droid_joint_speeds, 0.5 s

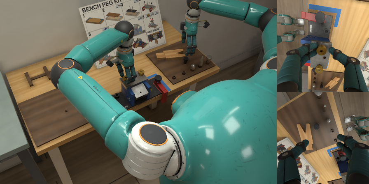R joints 77 68 -56 92 87 -92 -118, 515 -307 142, 0 0 -100, -93 38 0, 76, tips 0 -47 146, 12 46 147, -12 46 147. L joints 98 37 -78 85 -89 85 72, 498 36 128, -2 0 -100, 100 7 -2, 30, tips 0 24 145, 12 -23 147, -12 -24 146. Torso joints 461. Base. Camera -182 425 934, 54 -37 -75, -53 -85 3

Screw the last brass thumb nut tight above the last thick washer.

[0.00, 0.00, 0.00, 0.00, 0.00, 0.00, 0.00, 0.39, 0.000, 0.000, 0.000, 0.000, 0.000, 0.000, 0.000, 0.000, 0.000, 0.02, 0.02, -0.04, 0.02, 0.02, -0.03, 2.07, 0.77, 0.000, 0.000, 0.000, 0.000, 0.005, 0.002, 0.000, 0.003, 0.000, 0.000, 0.000, 0.000, 0.000]
